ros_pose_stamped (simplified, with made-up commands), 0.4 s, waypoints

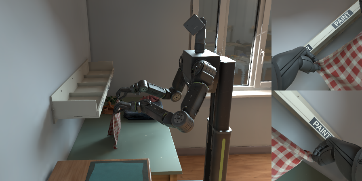R 585 -160 268, 55 -5 -83, 83 -8 55, 0, tips 15 36 102, 18 48 104, 3 47 105, -10 44 102, -24 45 92. L 587 95 270, 71 -13 -70, -69 12 -72, 0, tips 10 -35 105, 18 -42 106, 2 -43 106, -10 -38 102, -23 -40 91. Base. Camera 453 1501 867, 0 -95 -31, -100 0 -2
right_pose: {position: {x: 0.5850, y: -0.1600, z: 0.2684}, orientation: {x: 0.709, y: 0.643, z: 0.193, w: 0.213}}
right_gripper: {position: 0.0000}
right_thumb: {thumb_x: 0.0147, thumb_y: 0.0356, thumb_z: 0.1025}
right_index: {index_x: 0.0179, index_y: 0.0479, index_z: 0.1043}
right_middle: {middle_x: 0.0032, middle_y: 0.0468, middle_z: 0.1047}
right_ring: {ring_x: -0.0101, ring_y: 0.0440, ring_z: 0.1017}
right_little: {little_x: -0.0235, little_y: 0.0453, little_z: 0.0919}
left_pose: {position: {x: 0.5866, y: 0.0950, z: 0.2701}, orientation: {x: -0.592, y: 0.706, z: -0.299, w: 0.249}}
left_gripper: {position: 0.0000}
left_thumb: {thumb_x: 0.0097, thumb_y: -0.0353, thumb_z: 0.1051}
left_index: {index_x: 0.0182, index_y: -0.0421, index_z: 0.1055}
left_middle: {middle_x: 0.0021, middle_y: -0.0433, middle_z: 0.1064}
left_ring: {ring_x: -0.0103, ring_y: -0.0385, ring_z: 0.1023}
left_little: {little_x: -0.0228, little_y: -0.0398, little_z: 0.0913}
base: {forward: 0.0000, left: 0.0000, turn_left: 0.000}

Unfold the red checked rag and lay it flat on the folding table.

right_pose: {position: {x: 0.5612, y: -0.1289, z: 0.2356}, orientation: {x: 0.727, y: 0.622, z: 0.195, w: 0.214}}
right_thumb: {thumb_x: 0.0140, thumb_y: 0.0424, thumb_z: 0.0999}
right_index: {index_x: 0.0173, index_y: 0.0436, index_z: 0.1031}
right_middle: {middle_x: 0.0034, middle_y: 0.0444, middle_z: 0.1036}
right_ring: {ring_x: -0.0102, ring_y: 0.0439, ring_z: 0.1018}
right_little: {little_x: -0.0235, little_y: 0.0452, little_z: 0.0919}
left_pose: {position: {x: 0.5623, y: 0.1264, z: 0.2368}, orientation: {x: -0.589, y: 0.706, z: -0.300, w: 0.254}}
left_thumb: {thumb_x: 0.0143, thumb_y: -0.0519, thumb_z: 0.0992}
left_index: {index_x: 0.0168, index_y: -0.0309, index_z: 0.1007}
left_middle: {middle_x: 0.0034, middle_y: -0.0370, middle_z: 0.1036}
left_ring: {ring_x: -0.0103, ring_y: -0.0389, ring_z: 0.1023}
left_little: {little_x: -0.0227, little_y: -0.0397, little_z: 0.0913}
